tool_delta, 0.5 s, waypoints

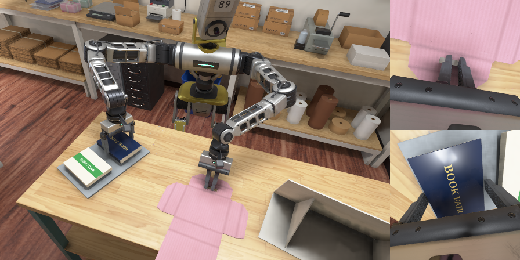R -255 702 661, -5 100 -7, -63 -8 -78, 110. L 107 733 495, -13 91 -40, -95 0 32, 14. Base. Camera 750, 5 68 73, 100 -7 0

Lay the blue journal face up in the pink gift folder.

R500501511510500500457 L438529470505498489500 B500500500
